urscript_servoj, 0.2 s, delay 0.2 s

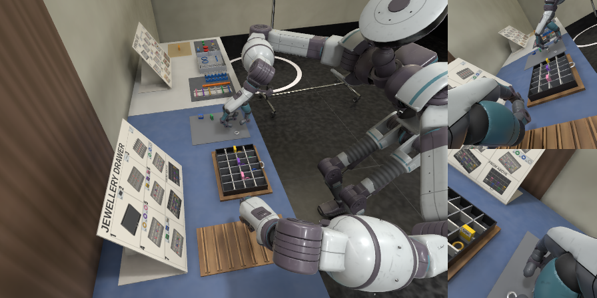R joints 127 54 -87 126 57 -83 77, 692 -146 43, 0 1 -100, 100 -4 0, 17, tips 24 32 133, 25 85 135, 9 54 93. L joints 99 52 -36 76 107 -89 -55, 815 372 93, 5 -20 -98, -25 95 -20, 0, tips 45 -96 117, 40 -136 150, 7 -50 80. Torso joints 280. Base. Camera 966 720 742, -17 -71 -68, -96 28 -5
servoj([2.2203, 0.9338, -1.5145, 2.2057, 0.9977, -1.4518, 1.3363]) # right
rq_move(219) # right
set_thumb([0.024, 0.032, 0.133]) # right
set_index([0.025, 0.085, 0.135]) # right
set_middle([0.009, 0.054, 0.093]) # right
servoj([1.7230, 0.9052, -0.6313, 1.3302, 1.8674, -1.5562, -0.9604]) # left
rq_move(255) # left
set_thumb([0.045, -0.096, 0.117]) # left
set_index([0.040, -0.136, 0.150]) # left
set_middle([0.007, -0.050, 0.080]) # left
set_torso([0.280])
set_base([0.000, 0.000, 0.0000])

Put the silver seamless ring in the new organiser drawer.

servoj([2.2039, 0.9450, -1.5202, 2.2109, 0.9810, -1.4425, 1.3350]) # right
set_thumb([0.024, 0.032, 0.134]) # right
set_middle([0.008, 0.054, 0.093]) # right
servoj([1.7233, 0.9050, -0.6321, 1.3311, 1.8665, -1.5564, -0.9592]) # left
set_middle([0.007, -0.050, 0.081]) # left
set_base([0.000, 0.000, 0.0001])
